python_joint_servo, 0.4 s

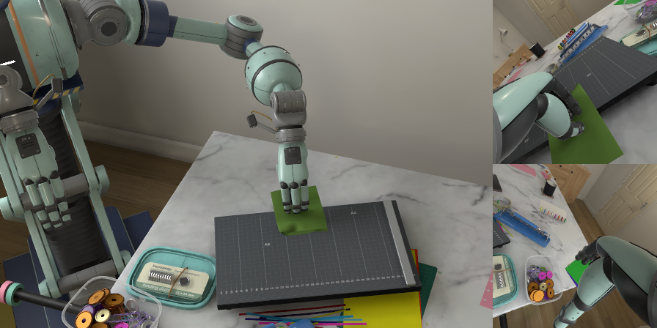R joints 108 20 -87 107 -108 92 -93, 515 11 1047, 0 0 -100, 100 0 0, 96, tips 15 -12 123, 21 106 124, 4 106 125, -13 107 122. L joints 1 67 2 101 76 -53 -14, 513 466 810, 10 -3 -99, -93 35 -11, 12, tips 15 -33 124, 21 -60 126, 4 -61 125, -12 -61 122. Torso joints 321. Camera 1459 49 1891, -69 24 -68, 39 92 -8
right.servo_j([1.892, 0.345, -1.516, 1.872, -1.892, 1.607, -1.630])
right.gripper.move(0.096)
right.move_thumb(0.015, -0.012, 0.123)
right.move_index(0.021, 0.106, 0.124)
right.move_middle(0.004, 0.106, 0.125)
right.move_ring(-0.013, 0.107, 0.122)
left.servo_j([0.011, 1.161, 0.030, 1.757, 1.332, -0.930, -0.246])
left.gripper.move(0.012)
left.move_thumb(0.015, -0.033, 0.124)
left.move_index(0.021, -0.060, 0.126)
left.move_middle(0.004, -0.061, 0.125)
left.move_ring(-0.012, -0.061, 0.122)
torso.move(0.321)

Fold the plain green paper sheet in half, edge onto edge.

right.servo_j([1.894, 0.344, -1.515, 1.868, -1.890, 1.608, -1.633])
left.servo_j([-0.245, 1.040, 0.264, 1.788, 1.453, -0.687, -0.468])
left.move_thumb(0.015, -0.033, 0.125)
left.move_index(0.021, -0.060, 0.125)
left.move_middle(0.004, -0.060, 0.126)
torso.move(0.319)
